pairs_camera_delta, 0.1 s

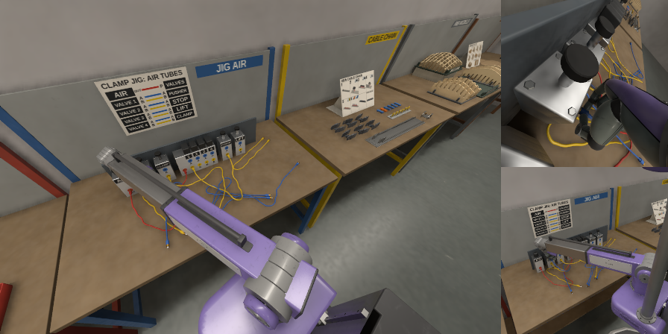R -538 76 948, -17 75 64, 89 -17 43, 0, tips 17 36 105, 19 57 103, 7 33 70, -7 29 64, -17 31 56. Base. Camera 838, 0 -68 -73

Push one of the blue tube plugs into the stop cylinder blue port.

position x=-2 y=-4 z=+4 grip=+1 thumb thumb_x=+3 thumb_y=+17 thumb_z=-12 index index_x=+3 index_y=-14 index_z=-10 middle middle_x=+0 middle_y=+0 middle_z=+0 ring ring_x=+0 ring_y=-1 ring_z=-1 little little_x=+0 little_y=+0 little_z=+1
